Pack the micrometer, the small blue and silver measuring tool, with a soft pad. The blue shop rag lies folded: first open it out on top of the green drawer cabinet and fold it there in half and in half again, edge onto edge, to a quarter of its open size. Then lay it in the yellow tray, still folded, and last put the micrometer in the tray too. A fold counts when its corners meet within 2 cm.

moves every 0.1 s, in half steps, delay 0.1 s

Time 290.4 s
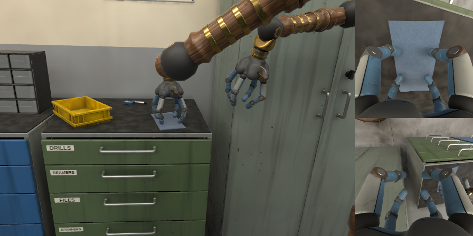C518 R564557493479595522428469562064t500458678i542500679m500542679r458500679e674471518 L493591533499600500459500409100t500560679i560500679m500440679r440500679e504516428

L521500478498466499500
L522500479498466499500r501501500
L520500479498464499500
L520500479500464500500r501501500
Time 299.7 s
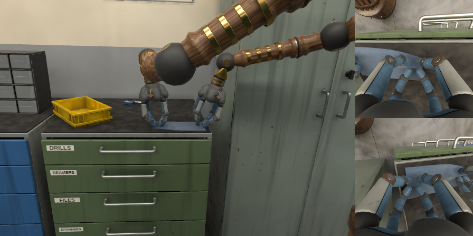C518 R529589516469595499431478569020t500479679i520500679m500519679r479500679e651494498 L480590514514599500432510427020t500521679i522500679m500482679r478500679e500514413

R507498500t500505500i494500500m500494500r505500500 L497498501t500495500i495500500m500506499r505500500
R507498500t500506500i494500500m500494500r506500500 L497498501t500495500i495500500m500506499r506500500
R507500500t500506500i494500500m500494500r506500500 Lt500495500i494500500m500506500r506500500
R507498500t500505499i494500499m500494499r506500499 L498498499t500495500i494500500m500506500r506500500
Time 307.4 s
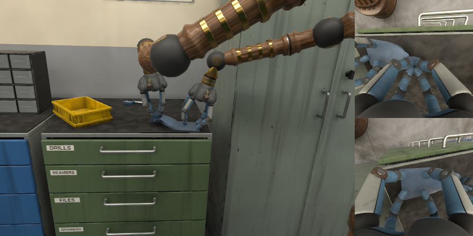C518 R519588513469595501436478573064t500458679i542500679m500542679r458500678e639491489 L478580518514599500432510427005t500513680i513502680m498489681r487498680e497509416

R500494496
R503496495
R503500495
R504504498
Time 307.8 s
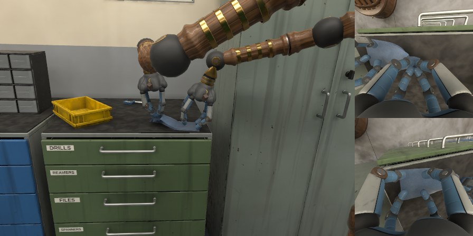C518 R518588513469595501436478574065t500458679i542500679m500542679r458500678e638491489 L478580518514599500432510427005t500513680i513502680m498489681r487498680e497509416

R504504498
hold
hold
R505500499t500505500i495500500m500495500r504500500
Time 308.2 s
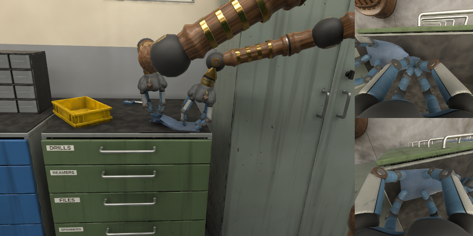C518 R518589513469595501436478574064t500458678i542500679m500542679r458500678e638491488 L478580517514599500432510427005t500513680i513502680m498489681r487498680e497509416

R507502500t500510500i490500500m500490500r510500500
R507502500t500502499i495500498m500495498r504500499
R507500500t500506498i489500496m500489496r510500497
R509498501t500509497i485500494m500485494r514499495
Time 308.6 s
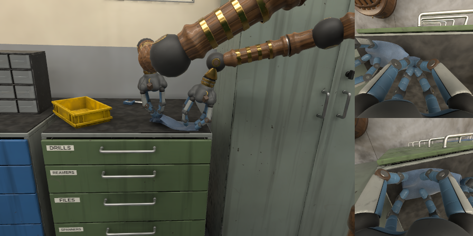C518 R519589513469595501436478574049t500465677i534500677m500534677r466501677e639491489 L478580518514599500432510427005t500513680i513502680m498489681r487498680e497509416

R508498502
R508498502
R507498500t500503499i495500499m500495499r505500499
R505496499t500494504i511500506m500511506r490500506
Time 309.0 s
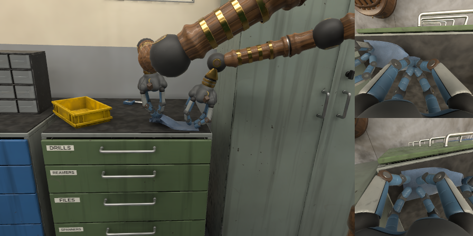C518 R520590514469595501436478574026t500474675i520500673m500520673r479500673e640492489 L478580518514599500432510427005t500513680i513502680m498489681r487498680e497509416

Rr489500506
hold
Rt500497501
Rt500497501r497500501
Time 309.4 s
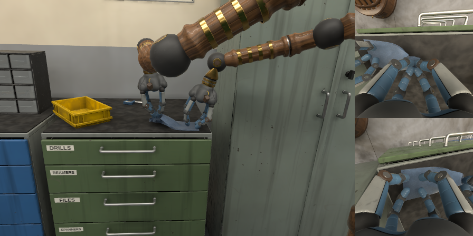C518 R520589514469595501436478574043t500470678i532500679m500532679r470499678e640492489 L478580517514599500432510427005t500513680i513502680m498489681r487498680e497509416

Rt500496501r496501501
R500496496500498500500t500490501i506500500m500506500r489501501
R496492495500494500500t500484501i510500500m500510500r483501501
R494490494502494501500t500484501r483501500
Rt500488500i506500500r487500500
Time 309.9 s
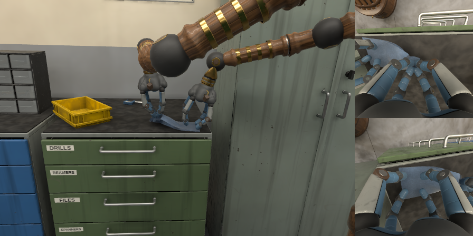C518 R518588514469595500434478571064t500456679i540500679m500540679r457500679e638491488 L478580518514599500432510427005t500513680i513502680m498489681r487498680e497509416

R500496496500498500500r494500500
R500496496t500500499i497500499m500497499r502500499
R500496493t500511497i486500495m500486495r515500496
R500496496t500522493i472500488m500473488r529500489
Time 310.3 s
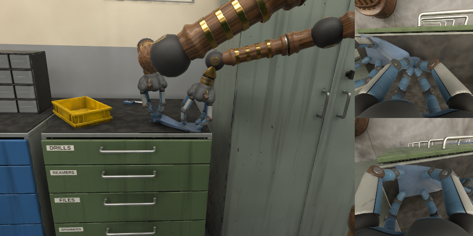C518 R517588513469595500433478571064t500454678i538500678m500538678r456500677e637491487 L478580518514599500432510427005t500513680i513502680m498489681r487498680e497509416

R501498498t500529488i463500480m500464480r539500481
R504500498t500495504i513500505m500513505r493500505
R505504496t500485507r480500510
R505504496
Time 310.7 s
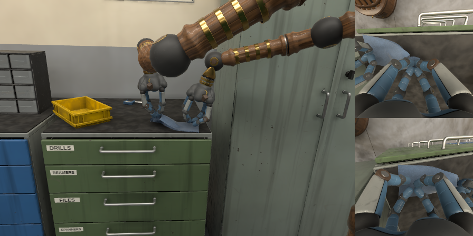C518 R517589514469595500433478571047t500463677i530500675m500530675r468500676e636491486 L478580518514599500432510427005t500513680i513502680m498489681r487498680e497509416

R505502496
Rt500495502r495500501
Rt500495502r494500501
Rt500494503m500501500r494500502
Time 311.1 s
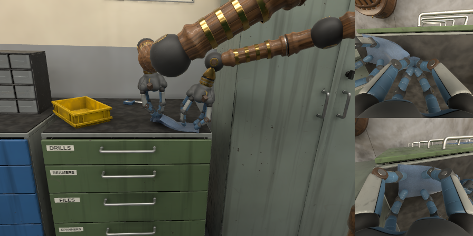C518 R517589514469595500433478571060t500461677i541500679m500541679r461500678e636491486 L478580517514599500432510427005t500513680i513502680m498489681r487498680e497509416

Rt500493503r494500502
Rr494500502
Rt500492503r493501503
R505504496t500495502i498500500m500498500r495501502
Rt500504501i493500500m500493500r504501501
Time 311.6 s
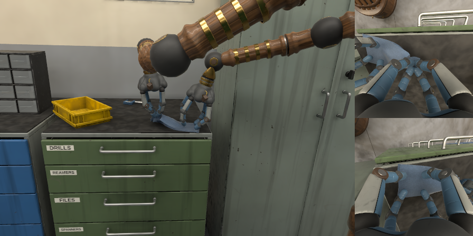C518 R517589514469595500433478571062t500460678i541500679m500542679r460499678e635491486 L478580517514599500432510427005t500513680i513502680m498489681r487498680e497509416

R507506500t500509501i488500500m500488500r510501501
R509506501t500502499i495500498m500495498r504501499
R509506501t500506498i489500496m500489496r510500497
R509504501t500509496i484500493m500484493r514499494
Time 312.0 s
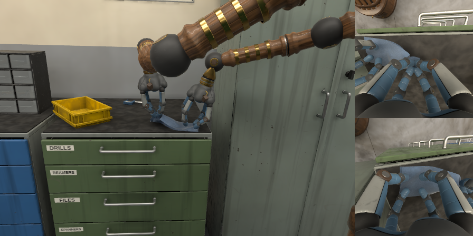C518 R518590514469595500433479571044t500468677i532500677m500532677r468501677e636491486 L478580517514599500432510427005t500513680i513502680m498489681r487498680e497509416

R509502501i486500495m500486495
R509500501
R509498501t500502500r504500499
R509496501t500502500i498500500m500498500
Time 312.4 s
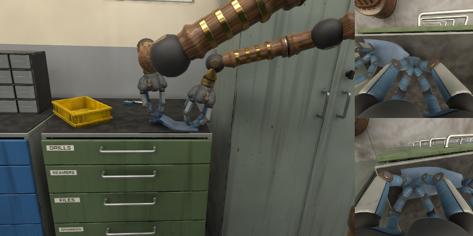C518 R519590515469595500433478571022t500477674i518500673m500519673r481500673e637492487 L478580518514599500432510427005t500513680i513502680m498489681r487498680e497509416

R507496500r502500500
R507498500r501500501
Rt500499501i501500501m500501501r499500501
Rt500498502i504500503m500504503r496500503
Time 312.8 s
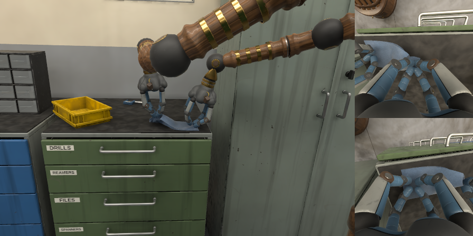C518 R519590516469595500433478571019t500478674i517500673m500518673r482500673e638492487 L478580518514599500432510427005t500513680i513502680m498489681r487498680e497509416

Rt500496503i506500504m500506504r494500503
Ri506500503m500506503r494500503
Ri504500502m500504502
Rt500497502i503500501m500503501r497500502
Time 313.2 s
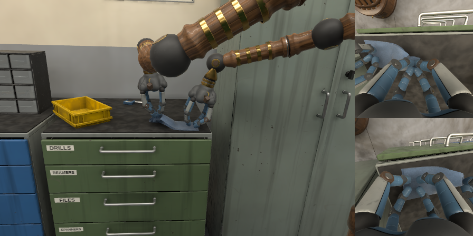C518 R519590516469595500433478571027t500477676i523500677m500524677r477500676e638492487 L478580517514599500432510427005t500513680i513502680m498489681r487498680e497509416

R503494495502500501500t500496502i502500501m500502501r497500502
R504482493507500500500t500492502i507500501m500507501r492500502
R505472491514500499500t500486502i514500502m500513502r486500502
R504474486523498500500t500485501i516500501m500516501r484500501
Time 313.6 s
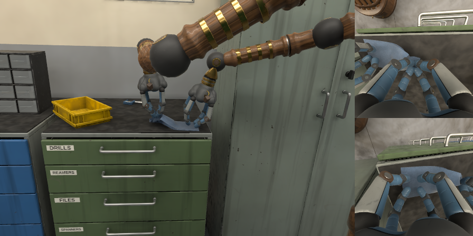C518 R519587515469595505433474569042t500469678i530500678m500530678r470500678e640491491 L478580518514599500432510427005t500513680i513502680m498489681r487498680e497509416

R505480480529498502500m500512501e505482515
R507482476532498501500i507500500
R504486482528498501500t500498500
R503500488516500500500
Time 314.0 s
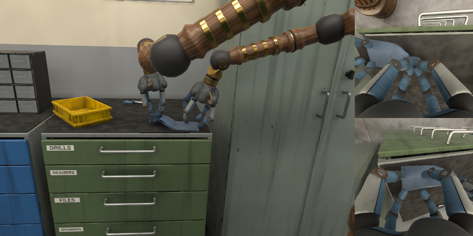C518 R520584512468591526432459561064t500458679i542500679m500542679r459500679e642487494 L478580517514599500432510427005t500513680i513502680m498489681r487498680e497509416

R503508495
R504512498
R503510499
R504504498
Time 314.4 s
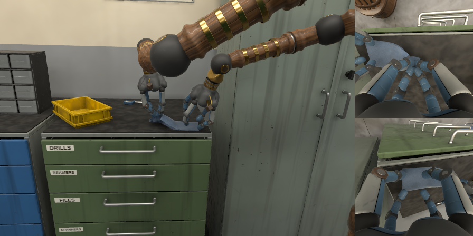C518 R520586512468591528432457560064t500458679i542500679m500542679r458500679e642488493 L478580518514599500432510427005t500513680i513502680m498489681r487498680e497509416

hold
hold
R502498497
hold
R505498496
